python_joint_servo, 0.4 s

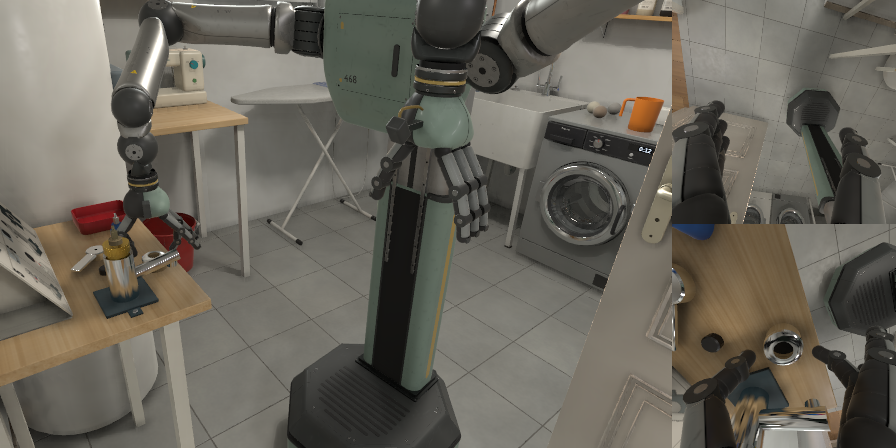R joints 95 43 -123 97 -60 0 -12, 518 -280 49, 0 0 -100, -91 42 0, 65, tips 0 -42 145, 23 92 137, 0 41 146, -23 92 137. L joints 153 55 -141 124 -77 29 -123, 423 332 332, 0 0 -100, 0 -100 0, 126, tips 0 76 145, 23 -74 147, 0 -74 147, -23 -74 147. Torso joints 779. Base. Camera 913 622 573, -67 -60 -44, -68 73 5
right.servo_j([1.660, 0.755, -2.149, 1.694, -1.049, 0.004, -0.215])
right.gripper.move(0.065)
right.move_thumb(0.000, -0.042, 0.145)
right.move_index(0.023, 0.092, 0.137)
right.move_middle(0.000, 0.041, 0.146)
right.move_ring(-0.023, 0.092, 0.137)
left.servo_j([2.669, 0.961, -2.458, 2.167, -1.344, 0.503, -2.144])
left.gripper.move(0.126)
left.move_thumb(0.000, 0.076, 0.145)
left.move_index(0.023, -0.074, 0.147)
left.move_middle(0.000, -0.074, 0.147)
left.move_ring(-0.023, -0.074, 0.147)
torso.move(0.779)
base.move(0.000, 0.000, 0.000)

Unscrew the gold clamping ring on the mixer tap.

right.servo_j([1.743, 0.831, -1.978, 1.893, -1.265, 0.020, 0.567])
right.move_thumb(0.000, -0.043, 0.145)
right.move_index(0.023, 0.103, 0.130)
right.move_middle(0.000, 0.040, 0.146)
right.move_ring(-0.023, 0.102, 0.129)
left.servo_j([2.668, 0.960, -2.458, 2.165, -1.344, 0.502, -2.145])
